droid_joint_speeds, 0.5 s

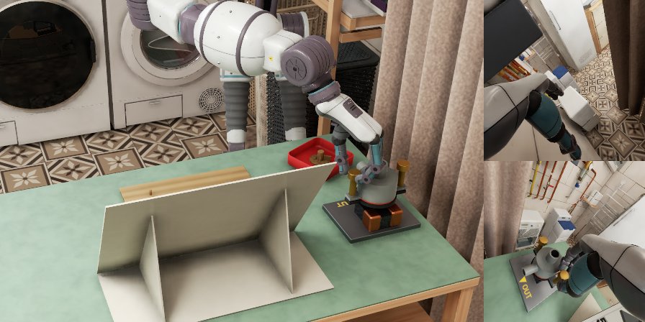R joints 94 21 -80 69 79 -53 -4, 880 44 141, 0 0 -100, 64 77 0, 20, tips 21 38 153, 34 78 155, 9 78 154. L joints 34 46 37 87 49 -95 -27, 573 775 198, 0 0 -100, -100 0 0, 119, tips 21 13 152, 30 -130 154, 6 -130 154. Torso joints 514. Camera 2231 -368 1035, -84 11 -53, 12 99 2

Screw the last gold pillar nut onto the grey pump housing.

[-0.01, -0.07, -0.05, 0.24, -1.00, -0.48, 1.89, 0.99, 0.006, 0.051, -0.018, -0.004, -0.026, -0.009, -0.002, -0.018, -0.011, 0.00, 0.00, 0.00, 0.00, 0.00, 0.00, 0.00, 0.00, 0.000, 0.000, 0.000, 0.000, 0.000, 0.000, 0.000, 0.000, 0.000, 0.000]
